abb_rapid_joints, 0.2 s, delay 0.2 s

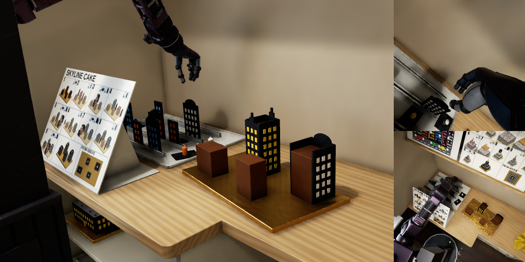R joints 39 123 -105 83 -104 21 -92, 32 -722 212, 0 0 -100, -14 -99 0, 22, tips 13 22 105, 20 57 105, 5 57 105, -8 33 56, -18 33 50. Torso joints 771. Base. Camera -943 265 486, 66 -68 -31, -73 -68 -8
MoveAbsJ [39.0,122.6,-104.8,83.1,-104.3,20.7,-91.9], vmax, fine, tool0;
g_MoveTo 21.9;
Set_thumb [12.5,22.1,104.6];
Set_index [20.3,56.6,104.9];
Set_middle [5.0,56.6,105.1];
Set_ring [-8.0,33.4,55.8];
Set_little [-18.1,32.7,50.1];
Set_torso [771.3];
Set_base [0.0,0.0,0.0];

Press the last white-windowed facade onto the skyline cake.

MoveAbsJ [40.9,120.5,-107.7,82.1,-108.9,19.8,-87.2], vmax, fine, tool0;
g_MoveTo 22.1;
Set_thumb [12.4,22.1,104.6];
Set_ring [-8.0,33.3,55.8];
Set_little [-18.0,32.7,50.1];
Set_base [-0.3,0.0,0.0];
